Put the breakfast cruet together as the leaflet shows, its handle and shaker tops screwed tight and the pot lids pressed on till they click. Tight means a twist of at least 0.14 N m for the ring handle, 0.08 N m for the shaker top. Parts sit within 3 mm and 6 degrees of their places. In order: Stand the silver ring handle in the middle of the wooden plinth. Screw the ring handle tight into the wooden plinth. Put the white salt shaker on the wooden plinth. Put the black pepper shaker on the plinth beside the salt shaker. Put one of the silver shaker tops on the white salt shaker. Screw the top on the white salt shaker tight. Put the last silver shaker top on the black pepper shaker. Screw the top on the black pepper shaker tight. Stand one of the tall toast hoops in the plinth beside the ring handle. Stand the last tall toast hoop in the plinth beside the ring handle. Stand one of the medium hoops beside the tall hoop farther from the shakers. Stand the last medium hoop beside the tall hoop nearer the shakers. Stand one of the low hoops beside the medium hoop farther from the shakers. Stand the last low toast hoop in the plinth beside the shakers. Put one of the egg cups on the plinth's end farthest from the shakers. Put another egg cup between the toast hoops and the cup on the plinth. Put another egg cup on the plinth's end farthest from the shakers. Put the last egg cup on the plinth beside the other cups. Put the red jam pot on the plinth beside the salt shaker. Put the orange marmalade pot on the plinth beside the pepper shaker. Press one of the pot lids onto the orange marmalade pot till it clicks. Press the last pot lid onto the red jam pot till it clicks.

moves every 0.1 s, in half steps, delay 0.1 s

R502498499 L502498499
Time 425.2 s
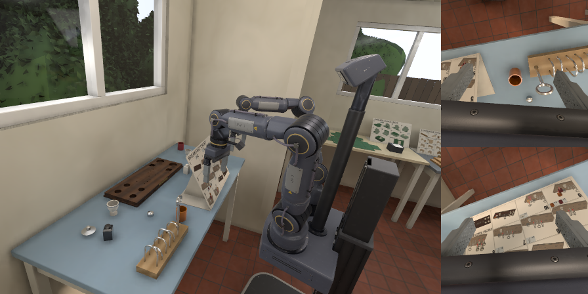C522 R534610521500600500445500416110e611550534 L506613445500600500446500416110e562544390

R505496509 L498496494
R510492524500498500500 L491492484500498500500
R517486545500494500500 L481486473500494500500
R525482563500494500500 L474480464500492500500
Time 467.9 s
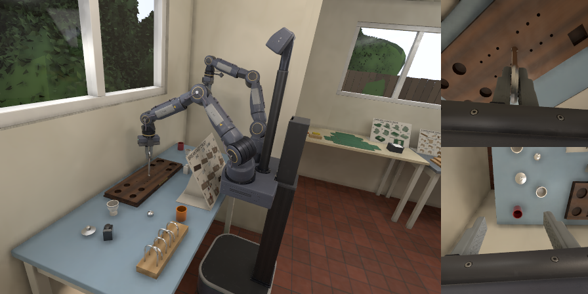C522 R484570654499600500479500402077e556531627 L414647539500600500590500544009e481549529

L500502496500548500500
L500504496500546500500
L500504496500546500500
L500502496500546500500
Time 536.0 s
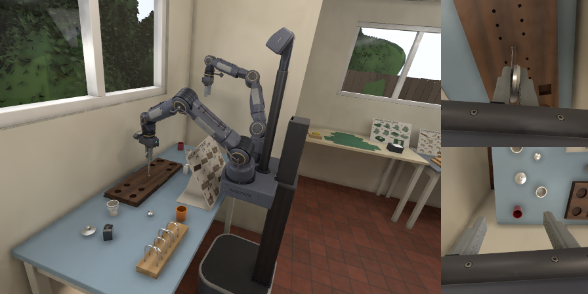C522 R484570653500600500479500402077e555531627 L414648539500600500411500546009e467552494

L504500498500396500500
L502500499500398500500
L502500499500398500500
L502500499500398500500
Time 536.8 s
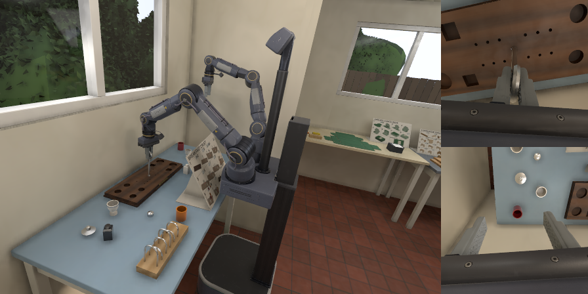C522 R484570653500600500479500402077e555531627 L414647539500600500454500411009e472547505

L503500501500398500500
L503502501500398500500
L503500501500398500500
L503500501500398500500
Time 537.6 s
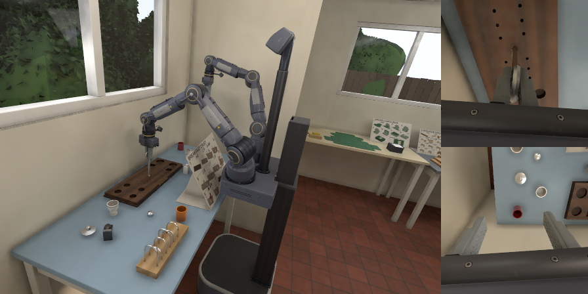C522 R484570653500600500479500402077e555531627 L414647539500600500589500453009e477547518

L502502499500396500500
L502502499500396500500
L502502499500398500500
L502502499500398500500
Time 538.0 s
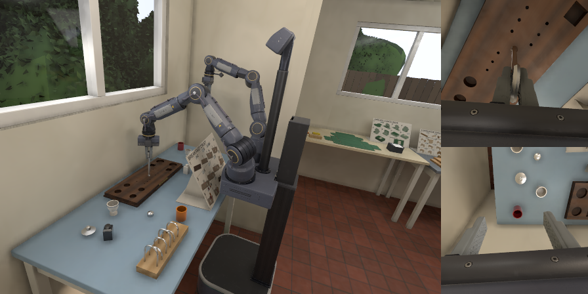C522 R484570653500600500479500402077e555531627 L414647539500600500595500530009e479548524

L502500499500398500500
L502500499500400500500
L502500499500418500500
L504500498500444500500
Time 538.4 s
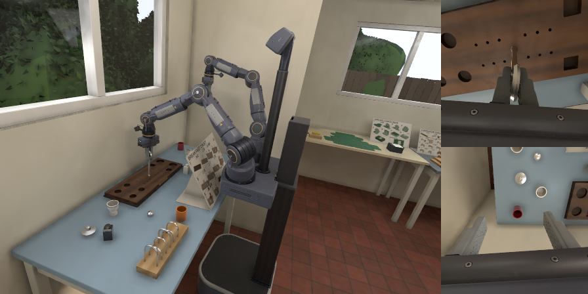C522 R484570653500600500479500402077e555531627 L414647539500600500550500587009e482550531

L504500498500470500500
L504500498500490500500
hold
hold
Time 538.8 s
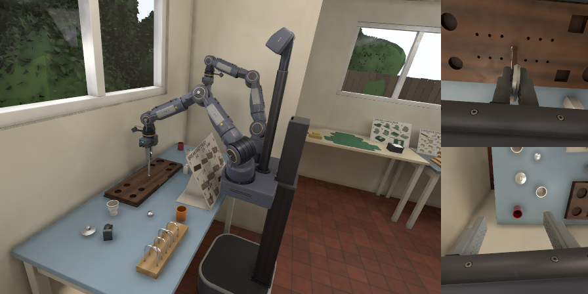C522 R484570653500600500479500402077e555531627 L414647539500600500532500595009e483551533

L504500498500500500540
L504500498500500500540
L504500498500502500540
L504500498500502500540
L502500499500500500540
L501500497500500500536
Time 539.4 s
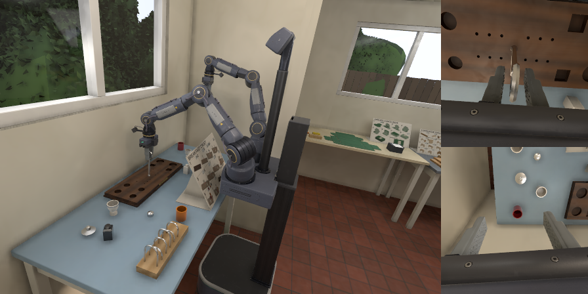C522 R484570653500600500479500402077e556531627 L414648539500600500532500595033e483551533

L501500497
hold
hold
hold
L501498497500514500500
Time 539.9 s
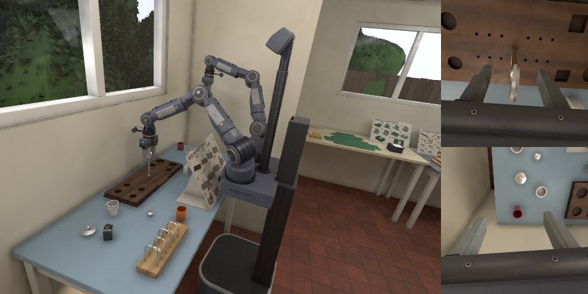C522 R484570653500600500479500402077e555531627 L414648539500600500532500595062e483551533

L501498497500536500500
L499498498500562500500
L499498498500586500500
L501498497500598500500
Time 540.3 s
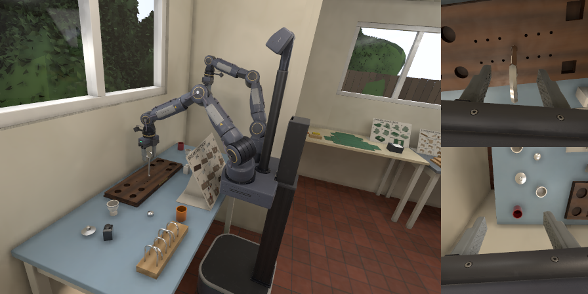C522 R484570653500600500479500402077e555531627 L414648539500600500555500583062e482550531

L502498499500602500500
L502498499500600500500
L502498499502604499500
L504500498502604499500
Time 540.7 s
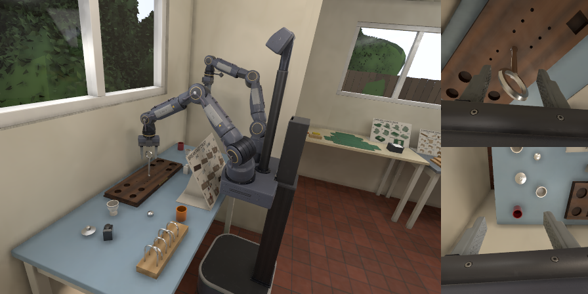C522 R484570653500600500479500402077e555531627 L414647539500600499597500523062e480548525

L503498497500602500500
L502498499500604500500
L502498499500602500500
L501500497500602500500
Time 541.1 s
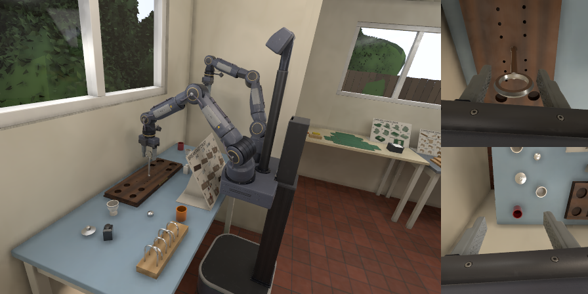C522 R484570653500600500479500402077e555531627 L414647539500600500584500446062e477546518

L502498499500602500500
L502498499500602500500
L504500498500600500500
L503500497502602499500
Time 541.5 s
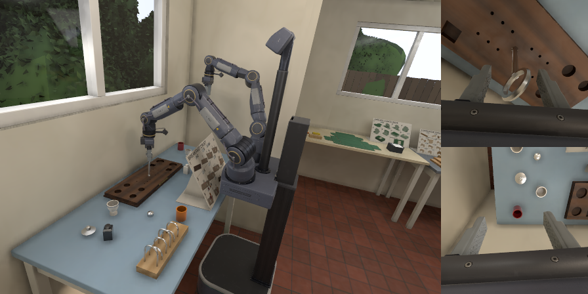C522 R484570653500600500479500402077e555531627 L414647539499600500522500402062e475546511

L501498497500602500500
L501498497500602500500
L504500498500602500500
L501500497500602500500
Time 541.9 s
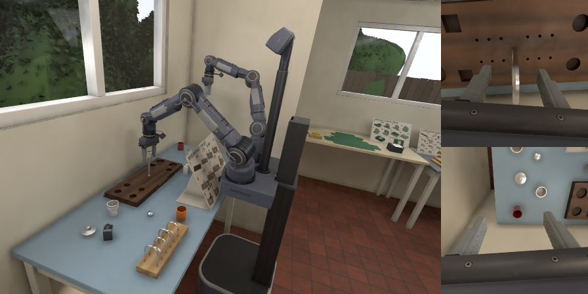C522 R484570653500600500479500402077e555531627 L414648539500600500447500415062e472547505

L501500497500604500500
L501498497500604500500
L502498499500604500500
L502498499500602500500
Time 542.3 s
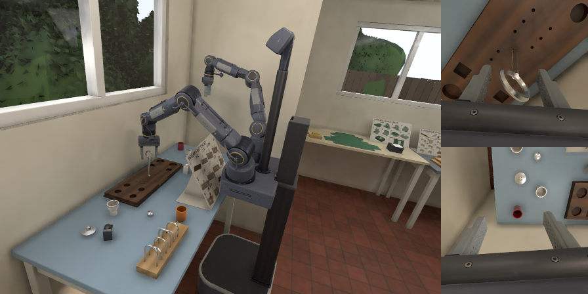C522 R484570653500600500479500402077e555531627 L414648539500600500403500477062e470549499

L502498499500602500500
L502498499500602500500
L502498499500604500500
L500500500500604500500
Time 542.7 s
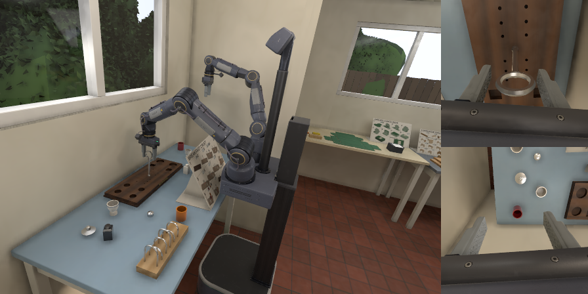C522 R484570653500600500479500402077e555531627 L414647539500600500415500552062e467552494

L500500500500604500500
L502498499500602500500
L502498499502600499500
L504498498502592499500
